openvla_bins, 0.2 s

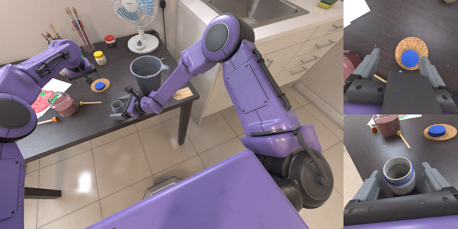R -252 -31 661, -90 8 44, 18 -84 52, 87. L -413 -173 694, -21 21 96, 84 -46 28, 87. Camera 577, 0 -52 -85

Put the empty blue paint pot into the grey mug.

128 126 124 119 168 103 235 98 126 98 128 129 127 251
